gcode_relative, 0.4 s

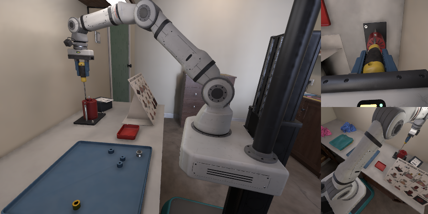R 729 -82 1060, 0 0 -100, 98 20 0, 33. Base. Camera 156 613 1164, 19 -93 -31, -97 -22 6

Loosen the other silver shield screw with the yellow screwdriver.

G91 G1 X-15.7 Y-28.2 Z1.9 A0.0 B0.0 C-9.1 S24.1
